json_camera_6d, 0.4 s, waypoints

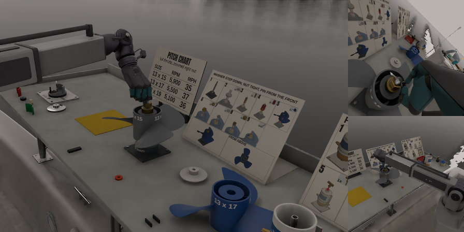R -114 -43 1243, -3 92 40, 62 33 -71, 0, tips 18 35 105, 19 58 104, 7 33 79, -8 30 72, -17 30 63. Base. Camera 1470, 4 -92 -39
{"arm": {"position": [-0.114, -0.043, 1.243], "rotation": [0.784, -0.221, 0.580, 0.619, 0.331, -0.712], "gripper": 0.000, "thumb": [0.018, 0.035, 0.105], "index": [0.019, 0.058, 0.104], "middle": [0.007, 0.033, 0.079], "ring": [-0.008, 0.030, 0.072], "little": [-0.017, 0.030, 0.063]}, "base": [0.000, 0.000, 0.000]}

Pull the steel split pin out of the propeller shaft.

{"arm": {"position": [-0.126, -0.040, 1.234], "rotation": [0.785, -0.221, 0.579, 0.619, 0.331, -0.712], "gripper": 0.000, "thumb": [0.018, 0.040, 0.101], "index": [0.020, 0.051, 0.100], "middle": [0.007, 0.031, 0.073], "ring": [-0.008, 0.028, 0.066], "little": [-0.016, 0.031, 0.058]}, "base": [0.000, 0.000, 0.000]}
